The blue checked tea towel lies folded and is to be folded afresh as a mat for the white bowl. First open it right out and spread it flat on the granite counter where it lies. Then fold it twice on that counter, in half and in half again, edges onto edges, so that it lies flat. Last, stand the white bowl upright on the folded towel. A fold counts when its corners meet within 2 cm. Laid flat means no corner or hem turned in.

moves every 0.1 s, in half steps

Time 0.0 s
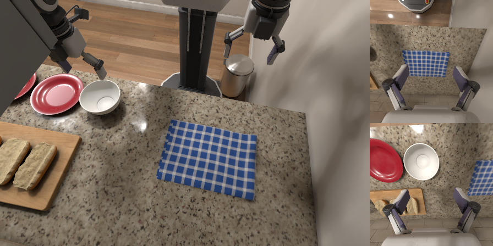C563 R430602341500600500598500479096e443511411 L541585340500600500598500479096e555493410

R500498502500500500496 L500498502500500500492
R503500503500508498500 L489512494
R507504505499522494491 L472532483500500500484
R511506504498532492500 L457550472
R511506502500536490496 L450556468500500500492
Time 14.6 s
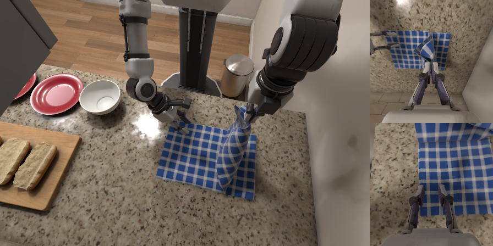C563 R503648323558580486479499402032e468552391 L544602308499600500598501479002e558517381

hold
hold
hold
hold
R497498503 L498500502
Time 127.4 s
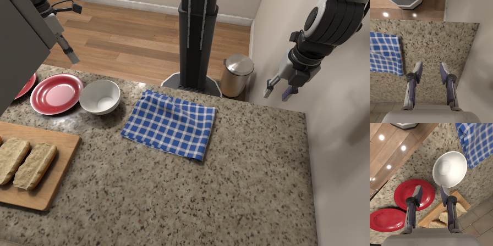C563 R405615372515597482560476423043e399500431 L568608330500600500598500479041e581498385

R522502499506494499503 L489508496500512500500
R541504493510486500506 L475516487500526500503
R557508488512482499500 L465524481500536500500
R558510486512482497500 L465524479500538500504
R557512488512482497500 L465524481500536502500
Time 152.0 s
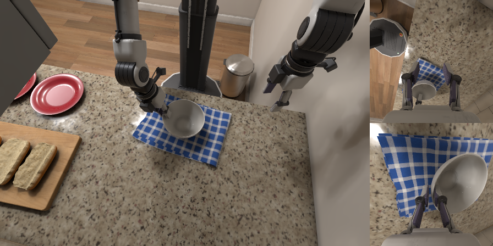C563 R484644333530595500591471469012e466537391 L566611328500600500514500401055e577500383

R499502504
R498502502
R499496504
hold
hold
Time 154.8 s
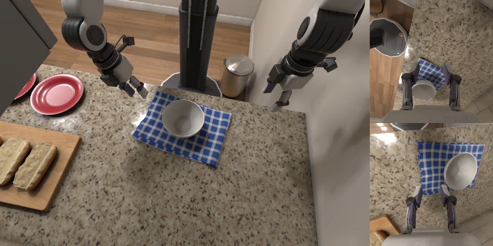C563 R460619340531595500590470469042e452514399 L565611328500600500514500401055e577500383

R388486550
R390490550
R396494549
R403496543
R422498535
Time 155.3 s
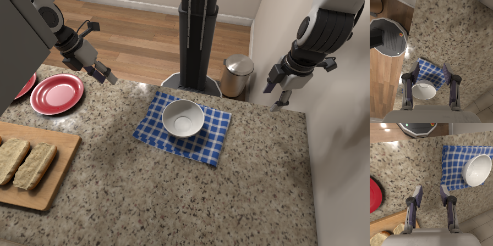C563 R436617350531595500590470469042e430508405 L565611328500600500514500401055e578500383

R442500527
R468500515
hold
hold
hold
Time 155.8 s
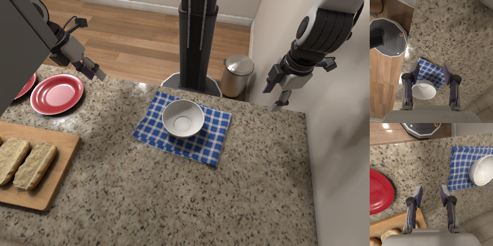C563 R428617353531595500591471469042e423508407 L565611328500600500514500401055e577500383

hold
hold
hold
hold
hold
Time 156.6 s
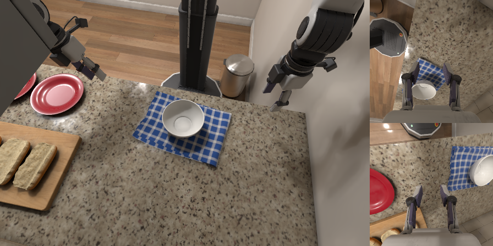C563 R428617353530595500591471469042e423508407 L565611328500600500514500401055e577500383

done
